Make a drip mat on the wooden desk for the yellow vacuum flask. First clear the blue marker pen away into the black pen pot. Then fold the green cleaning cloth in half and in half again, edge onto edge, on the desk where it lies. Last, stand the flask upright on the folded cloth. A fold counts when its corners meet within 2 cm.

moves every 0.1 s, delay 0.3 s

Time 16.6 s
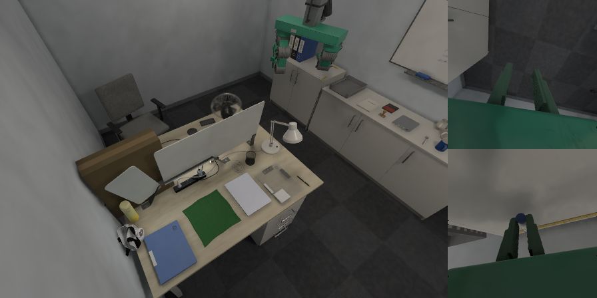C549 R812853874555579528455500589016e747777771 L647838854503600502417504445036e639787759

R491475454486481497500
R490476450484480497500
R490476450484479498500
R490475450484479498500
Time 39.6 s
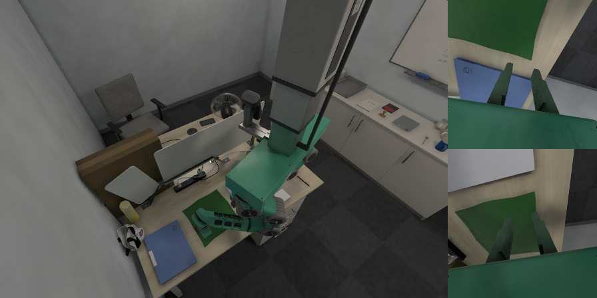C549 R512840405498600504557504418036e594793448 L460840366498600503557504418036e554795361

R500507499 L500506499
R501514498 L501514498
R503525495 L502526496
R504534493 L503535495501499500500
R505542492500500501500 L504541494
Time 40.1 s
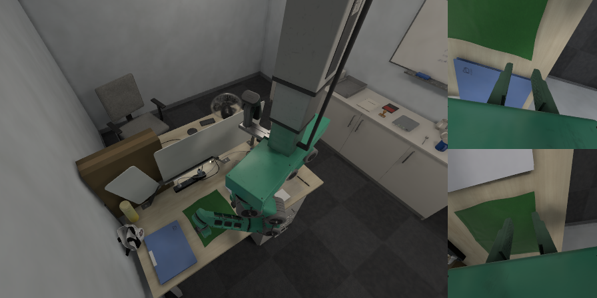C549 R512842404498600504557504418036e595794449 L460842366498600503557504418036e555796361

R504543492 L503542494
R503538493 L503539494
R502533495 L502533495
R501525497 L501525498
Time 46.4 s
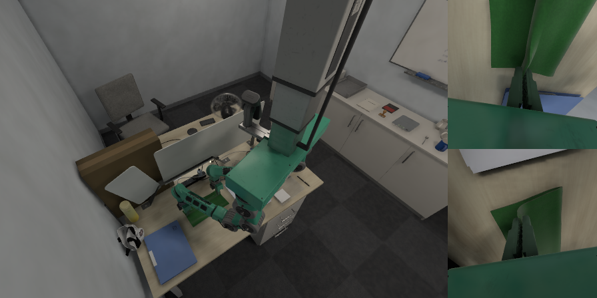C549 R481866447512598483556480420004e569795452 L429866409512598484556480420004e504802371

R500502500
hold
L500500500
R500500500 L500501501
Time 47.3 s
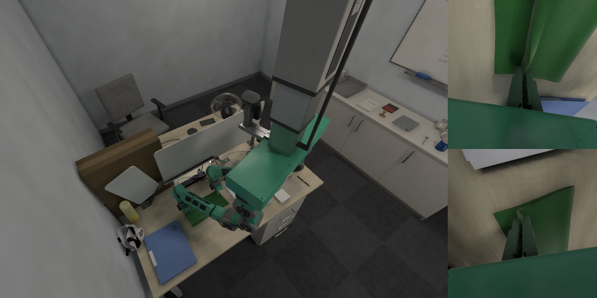C549 R480870449511598483556479420004e567795453 L428871411512598483556480420004e502802373

R498500502 L498501501
R499499503 L498498502
R496498507 L496498506
R491497513 L491497512
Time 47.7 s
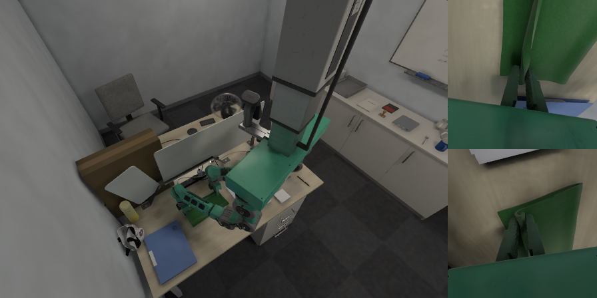C549 R478872450511598483556479420020e565795453 L426872412512598484556480420018e500802374

R488494517 L488494516
R488485516 L488485517
R494477512 L493477513500502500516
R508473508500501502500 L503474508500506500500e500498503
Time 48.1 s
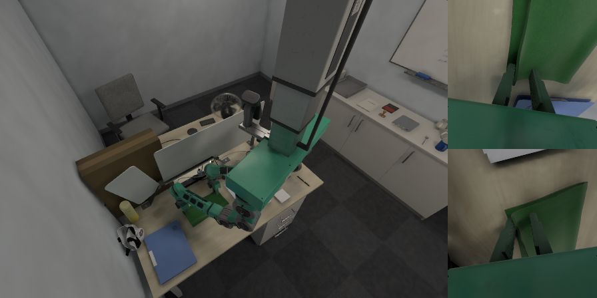C549 R476871454511598483556479420029e563794454 L424871415512598483556480420028e497801376

R524474504500502504500 L513475503501511499500e510504497
R538478502500503506500 L522479501501515499500
R543481501501504506500e556513493 L525483500501518499500
R544483501501504507500 L525485501501519500500
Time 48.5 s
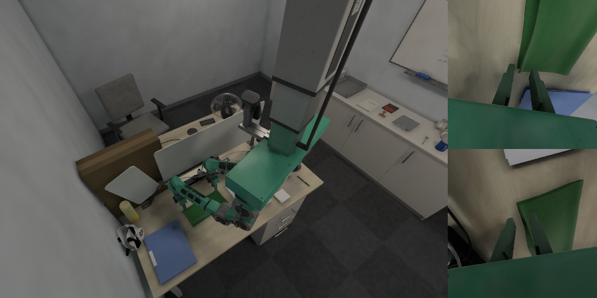C549 R476861458509598483556481419029e562792455 L422861420510598483552480417029e494799379

R544482501500504507500 L524485501501519500500
R545482502500504507500 L525484501501519499500
R545482502500503507540 L525485501501519499500
R542483502500503507540 L524485502501519499500
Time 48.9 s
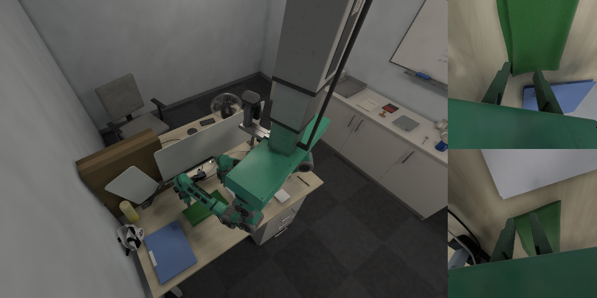C549 R495852459496599483552488416029e590797452 L433853421506598483526482405044e504802374

R540485502500503506540 L524487503501519499500
R531489503500503504540e538496488 L524490507501519499500
R523493504500502503540 L524494511501519499500
R516496504500501503540 L523497514501519500500
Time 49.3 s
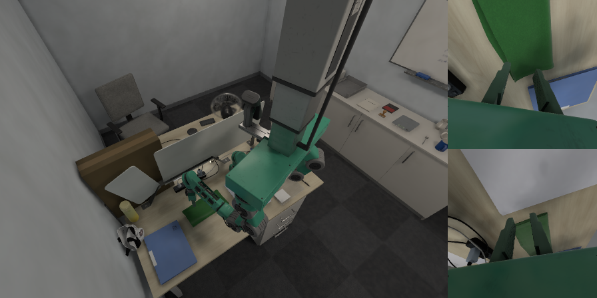C549 R513845460485598484549493413029e613795446 L444847421502599483498483401044e511802369

R515496505500501502540 L522498516502519500500
R515498504500501502540 L523499516501519499500
R514497505500501502540 L523498516501519499500
R514497505501501502539 L523498516501519499500
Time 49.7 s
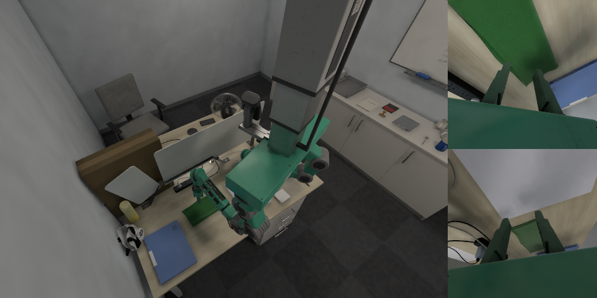C549 R520842461481597485548496412052e621794443 L452845426498599485474485405044e515803367

R514497504501501502500 L523498516502519500500
R515498504500501502500 L524498516502519499500
R514498505500502502500 L524498515501519499500
R514498505500501502500 L523497516501519500500
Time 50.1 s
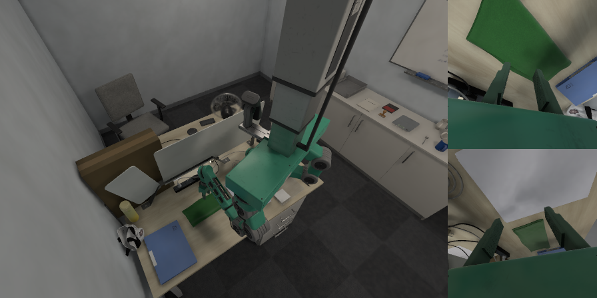C549 R526841463478596486546498411088e628791439 L462844432495599487449487415044e517803365

R513497505500501502500 L523498516502518500500
R512498504500501502500 L519499513502515499500
R508498502 L514499509501511499500
R504499501 L507499505
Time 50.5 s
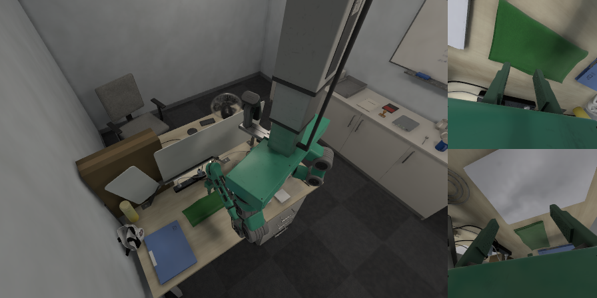C549 R532840465474596486545499411104e633788434 L472843439492599491427488432044e519804363

L502500502500502500500
hold
hold
L502507501
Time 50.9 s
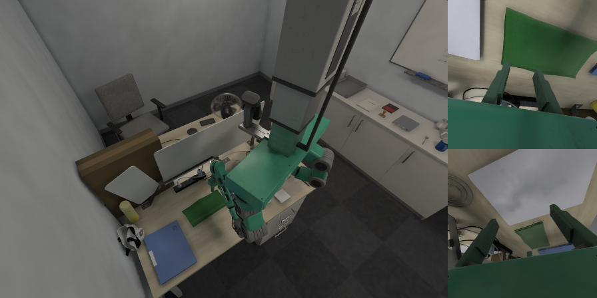C549 R535839466473595486544500410104e636788430 L477843442492599494419490442044e519804363

L505517503
L509530506
L512540508
L512544508
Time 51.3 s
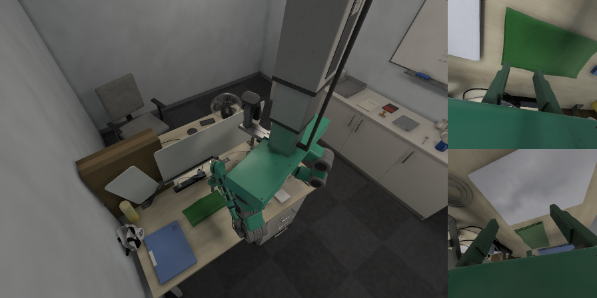C549 R535839466473595486544500410104e636788430 L477845442492599494419490443044e519805362

L511543507501500500500
L507535505
L504527503
L502517502
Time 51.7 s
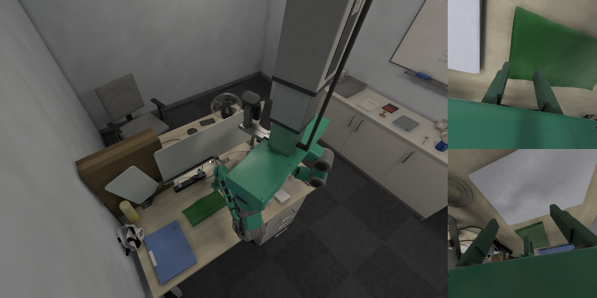C549 R535839466473595486544500410104e636788430 L482861445492599493419489443044e520807361

L501510500
L500504500
hold
hold
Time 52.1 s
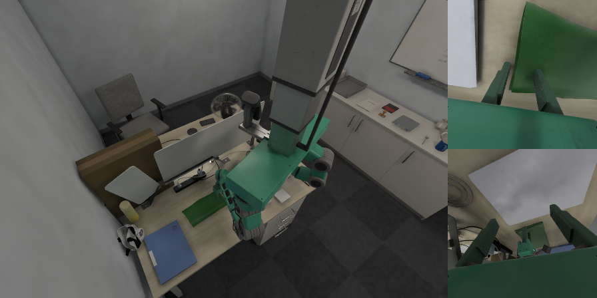C549 R535839466473595486544500410104e636788430 L484872447492599494419490442044e520808361

hold
L500501499
L500503499
L500504499
L500504500
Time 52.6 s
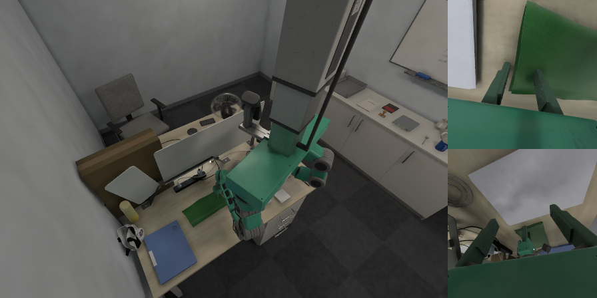C549 R535839466473595486544500410104e636788430 L484872447492599494419490442044e520808361

L500504500
L500504500
hold
hold
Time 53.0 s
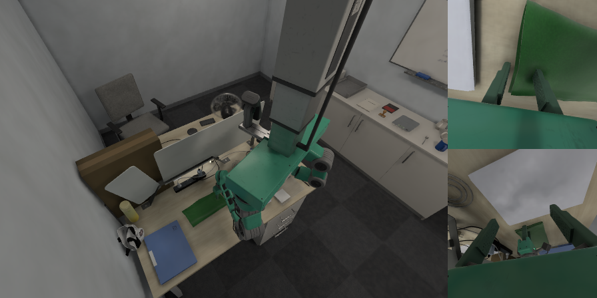C549 R535839466473595486544500410104e636788430 L484873446492599494419490442044e520808361

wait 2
L499503499500500500493
L498503499500500500486
L498504498
L497504497500500500479
L497504497
L498503498500500500490
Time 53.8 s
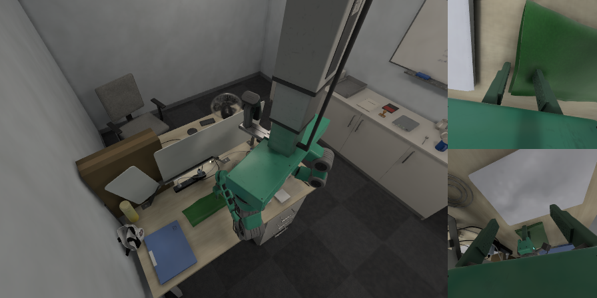C549 R536839466473595486544500410104e636788430 L483873446492600494419490443044e520808361

L499503498500500500490
L498503497500500500490
L497503496500500499490
L496504496500500499490
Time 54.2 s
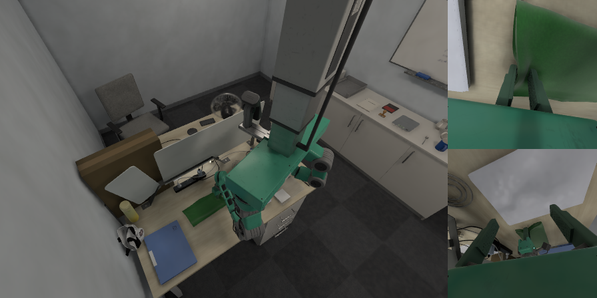C549 R535839466473595486544500410104e636788430 L482874445491599494419489442023e520808361

L496504496
L497504497500500500491
L499503498500500500494
L500503499500500500495
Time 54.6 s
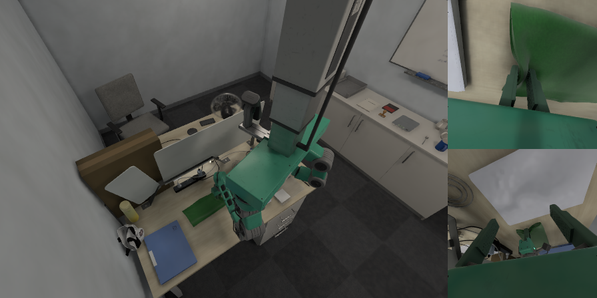C549 R535839466473595486544500410104e636788430 L480874444492599494419490442014e520808360

hold
hold
hold
L499496497
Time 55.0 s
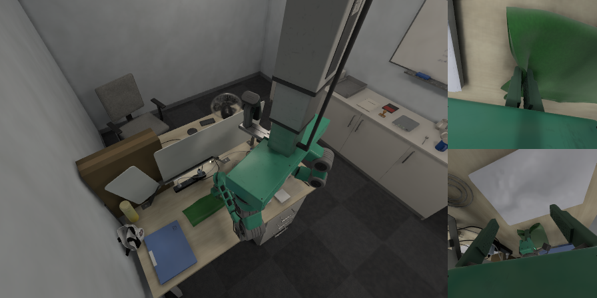C549 R535839466473595486544500410104e636788430 L480875444492600494419490442007e520808360

L496488495501500499500
L489477491502499497500
L482468488503499495500
L475467483505499493500
L470471479506499492500
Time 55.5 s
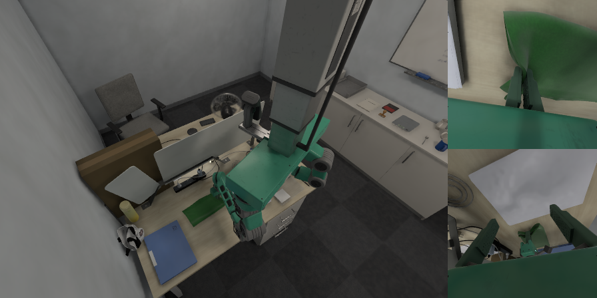C549 R535839466473595486544500410104e636788430 L479871443493600495419492442006e521808359

L467477475506499491500
L465482475506499491500
L464488474507499491500
L462493473507499491500
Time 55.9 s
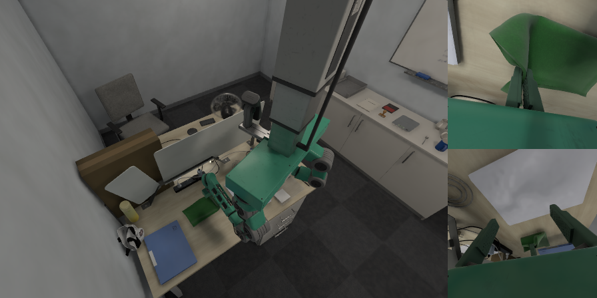C549 R535839466473595486544500410104e636788430 L468858435503600503419504441006e522807358

R500500500 L463499473507499491500
L463503474507499491500
L468508476506499491500
L472511480505499493500
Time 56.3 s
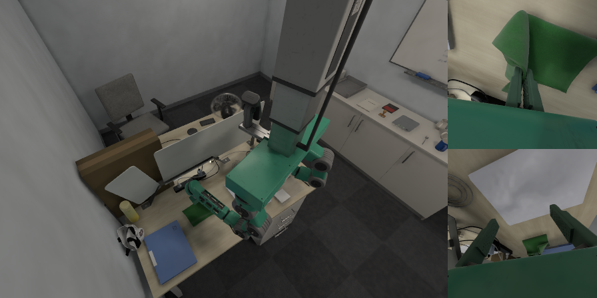C549 R535839466473595486544500410104e636788430 L453854424517598513422521441006e520806362

L479515484504499495500
L485516488503499496500
L490518492502500497500
L491518495502500498500
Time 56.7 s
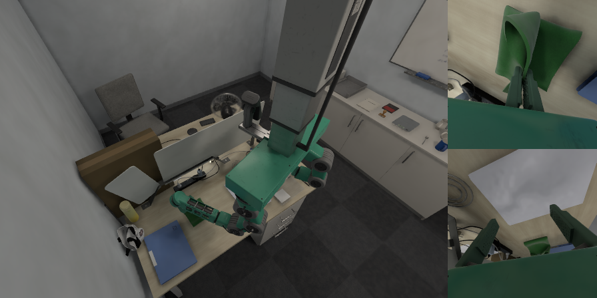C549 R535839466473595486544500410104e636788430 L439858415528593522426536443006e510805366

L494515496
L497510497
L499506499
hold
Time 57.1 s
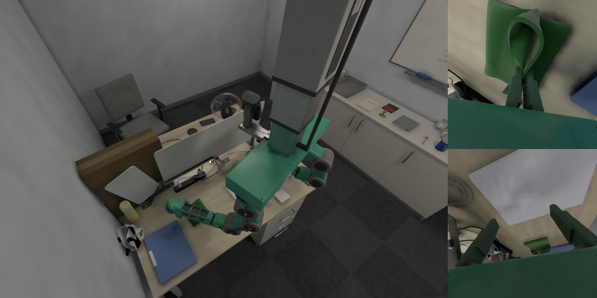C549 R535839466473595486544500410104e636788430 L435865412533591525428541444006e505805367

hold
hold
hold
hold
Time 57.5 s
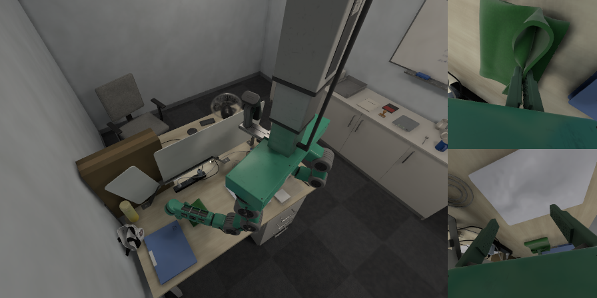C549 R535839466473595486544500410104e636788430 L434867411532591525428541444006e504806367

L498502499
L497504498500500500524
L496506497
L495505497
hold
L498500499
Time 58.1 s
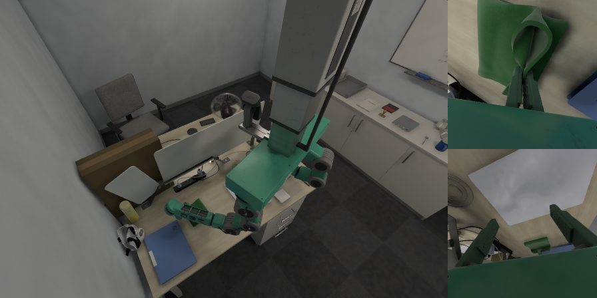C549 R535839466473595486544500410104e636788430 L434868411532591525428540444006e503806367

L498499498
L494498496
L488497492
L483494489
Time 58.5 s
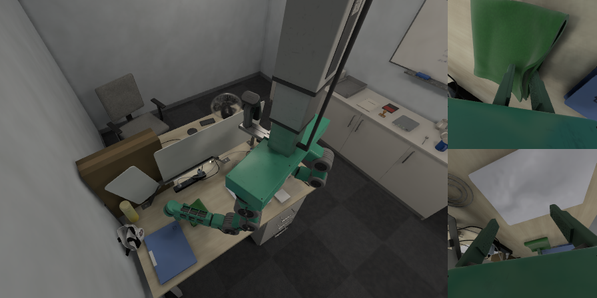C549 R535839466473595486544500410104e636788430 L432869410532591525428541444030e503806367

L484486488
L485477489501500501540
L481470490503499504540e494498498
L474467489504498509540
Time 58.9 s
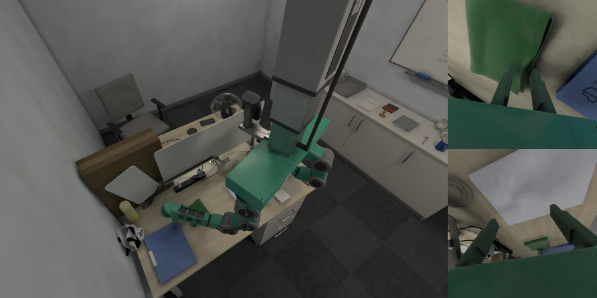C549 R535839466473595486544500410104e636788430 L428868407532591525428541444030e499805368

L466467487506497513540
L461468485508496515540
L459470484509496516540
L458470484509496517539
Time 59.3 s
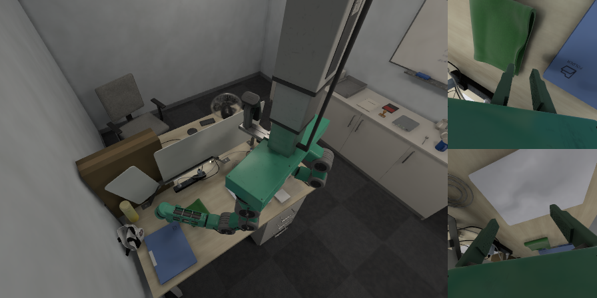C549 R535839466473595486544500410104e636789430 L418854402523593530426537444036e496803366

L457471485508496517500
L455473487508496517500
L449480489509496517500
L445488492509497517500
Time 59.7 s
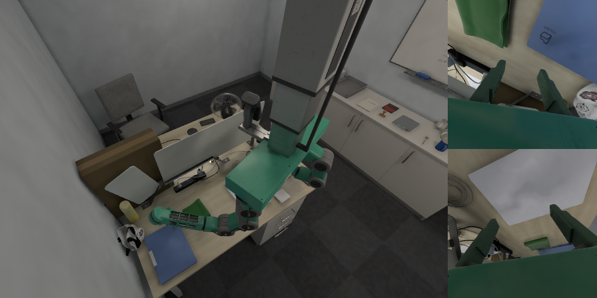C549 R535839466473595486544500410104e636789430 L403843397503591541422528444067e494803364

L442493494509496517500
L441493495509496517500
L442494495508496517500
L442493495508496517500
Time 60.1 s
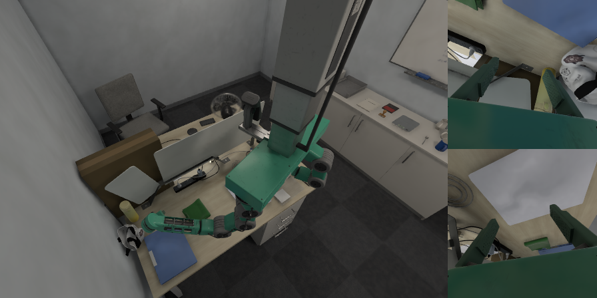C549 R535839466473595486544500410104e636789430 L382835392480583552420517443088e487802362

L453495496507496514500
L466496497505496511500
L483499499503498506500
L494501500
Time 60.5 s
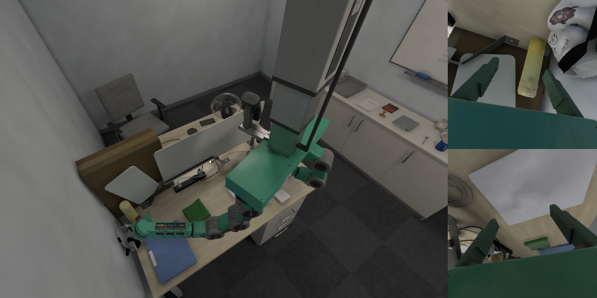C549 R535839466473595486544500410104e636789430 L358832390460569560420505440088e477798359

hold
hold
hold
hold
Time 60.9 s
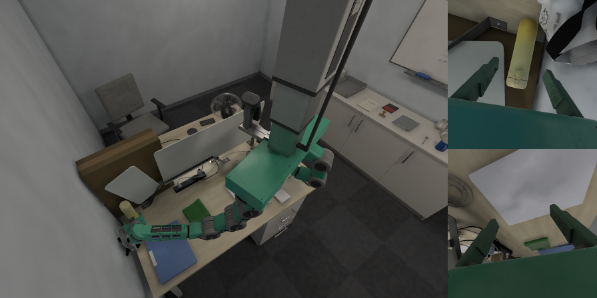C549 R535839466473595486544500410104e636789430 L348831389452562562421500438088e473796358

L501500501
hold
L501501501
hold
hold
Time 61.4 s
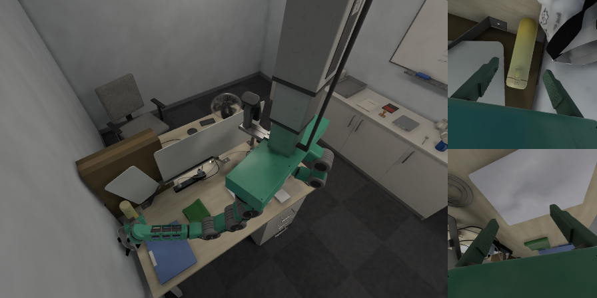C549 R535839466473595486544500410104e636789430 L349831390451562562421500438088e474797358

hold
Re501495499 L495502506500500500489e497490502
L489505512
L481508521
L477512526
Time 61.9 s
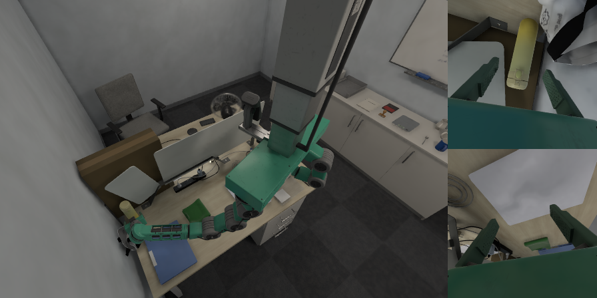C549 R535839466473595486544500410104e636789430 L349831390451562562421500438088e474797358

L477510528
L479508526
L482506521
L485504518
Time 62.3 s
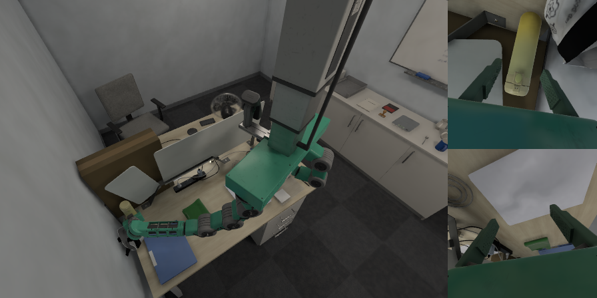C549 R535839466473595486544500410104e636787430 L342834398452561562421501438077e467791361

L489502514
L493501510
L496501504
hold
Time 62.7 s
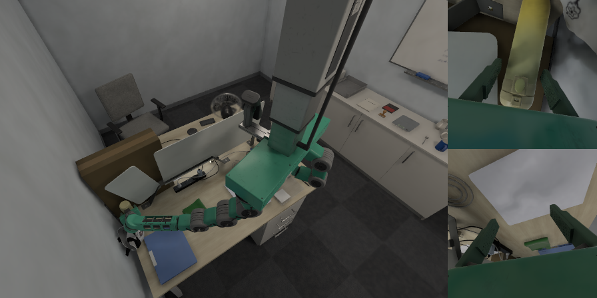C549 R535839466473595486544500410104e636787430 L334837407452561562421501438077e458783364

hold
hold
L500500500
hold
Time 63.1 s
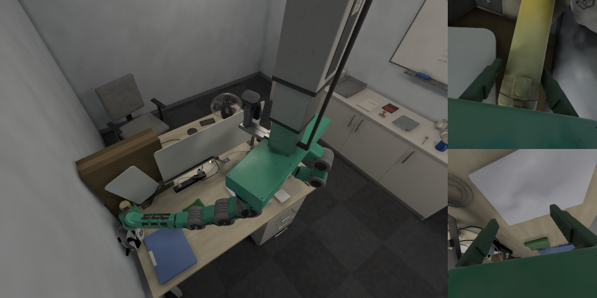C549 R535839466473595486544500410104e636787430 L332837410452562562421500438077e456780366

hold
L500500499
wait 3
L499500500500499500460
L499500500500499500460
L500500501500500500460
hold
hold
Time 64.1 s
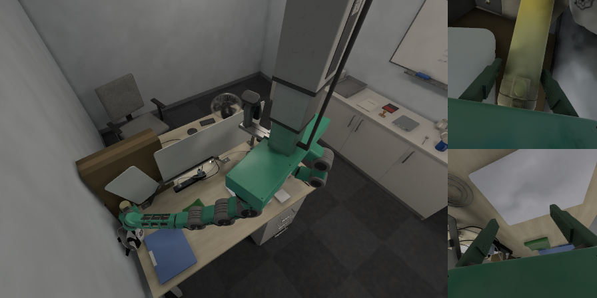C549 R535839466473595486544500410104e636787430 L332837409451562562422500438077e456780365

L500500500500500500460
L500500500500500500460
L500500500500500500490
L500500500500500500490
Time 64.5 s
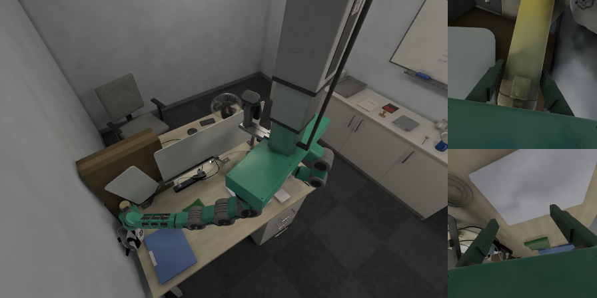C549 R535839466473595486544500410104e636787430 L332837410451562562422500438064e456780366

L500500500500500500490
hold
hold
hold
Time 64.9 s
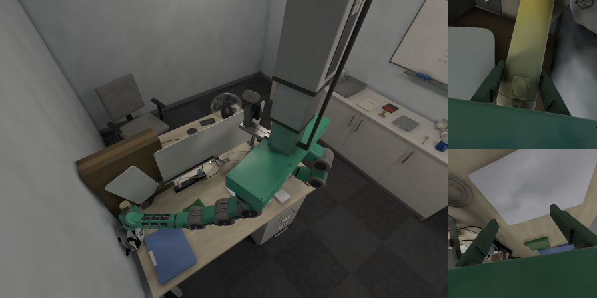C549 R535839466473595486544500410104e636787430 L332837410451562562422500438060e456780366

hold
hold
hold
hold
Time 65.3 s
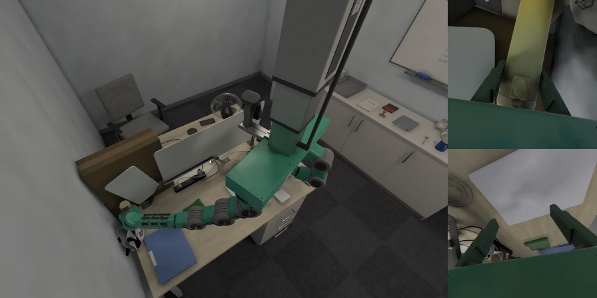C549 R535839466473595486544500410104e636787430 L332837410451562562422501438060e456780366

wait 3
L502499499
L504496498
L510493494
L515488491500500501500
L522487489
L529487488
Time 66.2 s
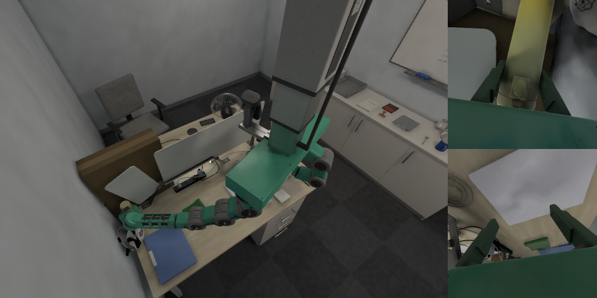C549 R535839466473595486544500410104e636787430 L333837409451562562422501438060e457782365

L537488492
L543488498
L547489505
L550489509
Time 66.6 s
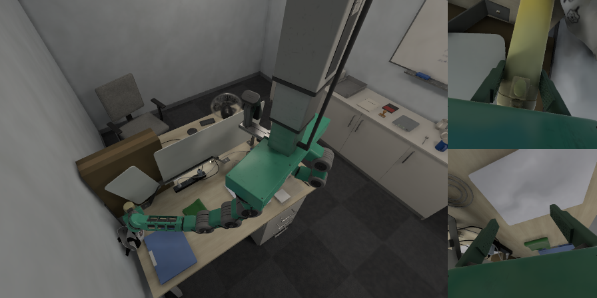C549 R535839466473595486544500410104e636787430 L342833405451562561422500438060e468791364

L551488510
L552488510
L552489509
L553489509
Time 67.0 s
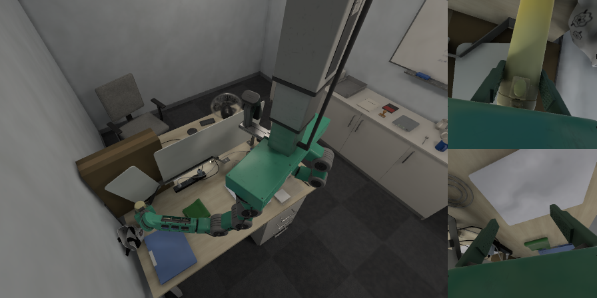C549 R536839466473595486544500410104e636787430 L362829405451562561422500437060e487801363

L553491510
L552493510
L552496509
L552498509
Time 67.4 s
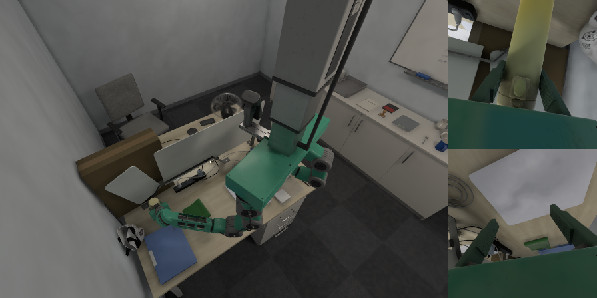C549 R536839466473595486544500410104e636787430 L384826408451562561422500437060e507806363

L553500509
L554501510
L554502509
L552503508
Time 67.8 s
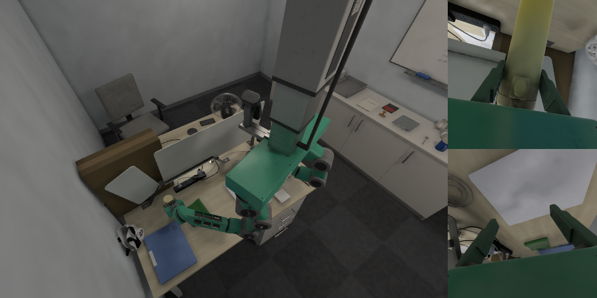C549 R535839466473595486544500410104e636787430 L406824411451562561422500437060e529806361

L546505507
L539509506
L527513504
L517516502
